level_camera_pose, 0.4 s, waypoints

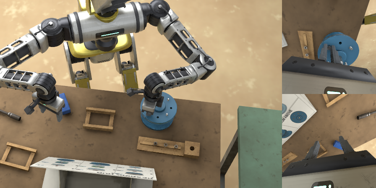R -257 1505 849, 0 100 0, -87 0 49, 65. L 122 1570 911, -1 100 1, 28 -1 96, 12. Base. Camera 2466, 5 84 53, 100 -6 0
R436876462500600500413500549065 L531893478499600501528499596012 B500500500

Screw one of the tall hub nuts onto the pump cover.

L531893478500600501581499559009
